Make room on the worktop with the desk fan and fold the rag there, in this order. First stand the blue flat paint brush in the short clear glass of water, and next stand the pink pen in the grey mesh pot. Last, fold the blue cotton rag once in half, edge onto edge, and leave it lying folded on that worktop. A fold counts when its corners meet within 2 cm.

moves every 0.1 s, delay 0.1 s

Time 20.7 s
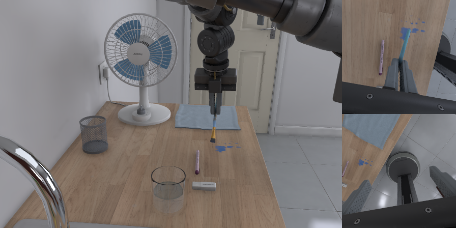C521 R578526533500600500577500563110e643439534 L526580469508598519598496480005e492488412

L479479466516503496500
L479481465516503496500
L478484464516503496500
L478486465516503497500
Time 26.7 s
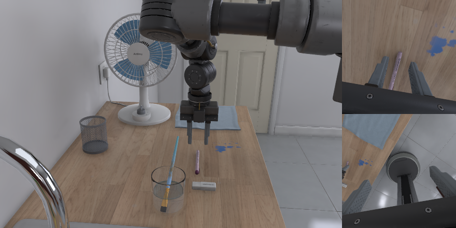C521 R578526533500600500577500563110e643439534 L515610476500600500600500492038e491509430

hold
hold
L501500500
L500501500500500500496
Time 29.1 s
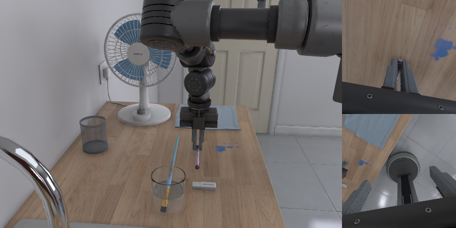C521 R578526533500600500577500563110e643439534 L515613476500600500600500492008e491514430

L500485500
L500492500
hold
hold
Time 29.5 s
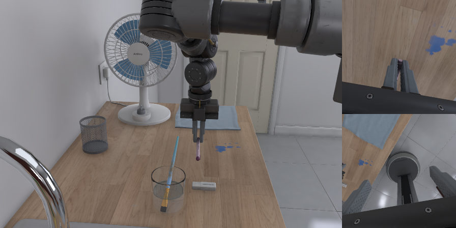C521 R578526533500600500577500563110e643439534 L515608476500600500600500492008e491509429

hold
L496496501501500501500
L491491503504499501500
L482483505508497501500
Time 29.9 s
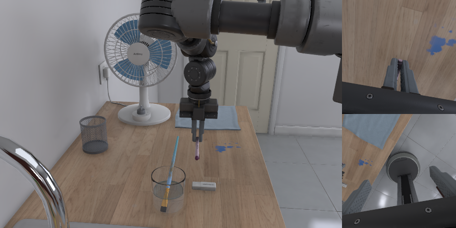C521 R578526533500600500577500563110e643439534 L514607477499600501600501492008e491508429

L475477506511496502500
L468471508513495502500
L463467509515495503500
L460465510517494503500e500491455
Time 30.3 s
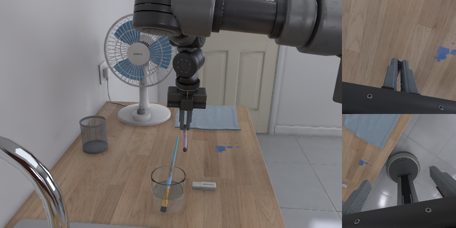C521 R578526533500600500577500563110e643439534 L503596479497598517600504498008e489505416

L460465510517494503500
L459466510517494503500
L458467511518494503500
L458470511518494504500
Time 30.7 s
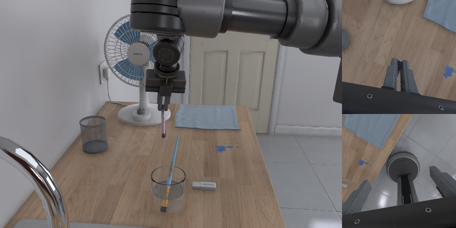C521 R578526533500600500577500563110e643439534 L486582484490591540599507508008e489502399

L458473510518494504500
L458477510518493503500
L458481510518493503500
L458484510517494503500e503509485
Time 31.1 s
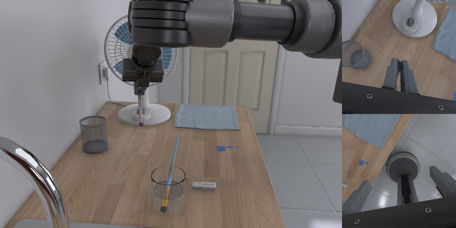C521 R578526533500600500577500563110e643439534 L468571488482577561598508519008e491506387

L458486510518494503500e502507491
L458487509518494503500e501510494
L458489508518493504500
L458490508518493504500
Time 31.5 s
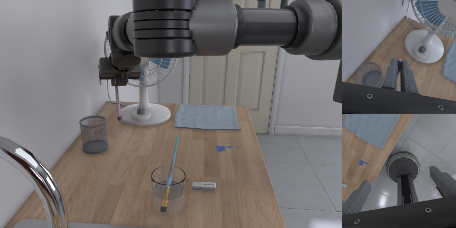C521 R578526533500600500577500563110e643439534 L450565492473559576595506529008e492509383

L458492508518494503500
L463494508516495503500
L469497507514495503500
L478498505510496502500
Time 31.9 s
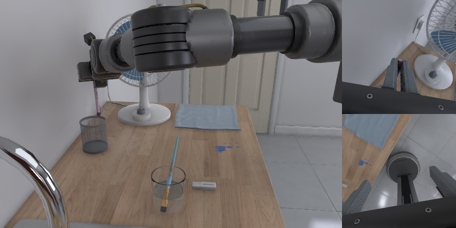C521 R578526533500600500577500563110e643439534 L433562495464539585592502538008e491515384

L487499503507498501500
L495499502
hold
L501500501
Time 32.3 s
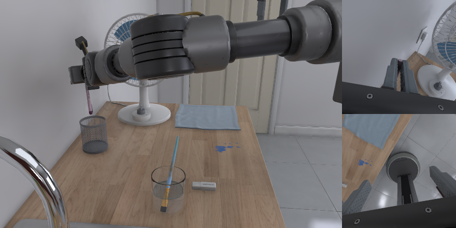C521 R578526533500600500577500563110e643439534 L428561496461531587591500541008e491519387

hold
hold
hold
L501508499
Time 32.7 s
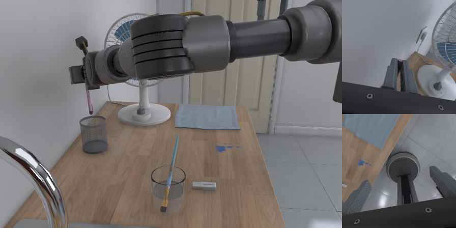C521 R578526533500600500577500563110e643439534 L428561496461531587591500541008e491519387

L502517497
L503529495
L503537493e500514505
L503542493e500515508
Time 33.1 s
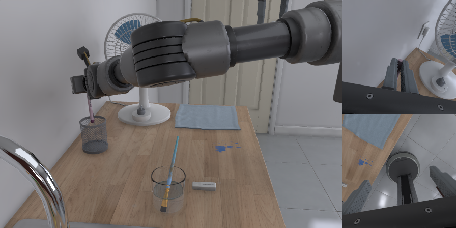C521 R578526533500600500577500563110e643439534 L429570495461531587591500541008e491522388

L503541493e501520507
L503534494e502518505
L503526495
L502515497
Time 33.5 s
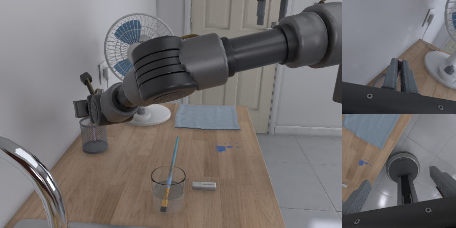C521 R578526533500600500577500563110e643439534 L430586492461531587591500541008e491529390

L502509498
L501503500
L500501500500500500518
hold
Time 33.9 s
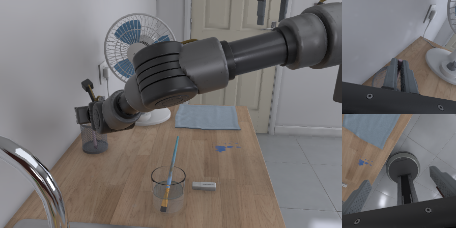C521 R578526533500600500577500563110e643439534 L430589491461531587591500541008e492532391

hold
hold
hold
hold
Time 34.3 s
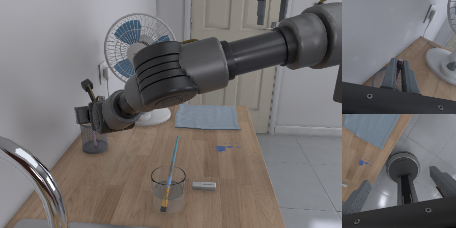C521 R578526533500600500577500563110e643439534 L430589491461531587591500541018e492532391

hold
hold
hold
hold
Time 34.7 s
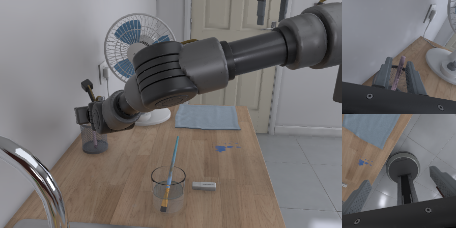C521 R578526533500600500577500563110e643439534 L430589491461531587591500541026e492532391

R500503502500502500500 L502497498
R499506503500505500500 L504493495500500500504
R498511506500509500500 L507488490499500500500
R497515508500513500500 L511484487498500499503
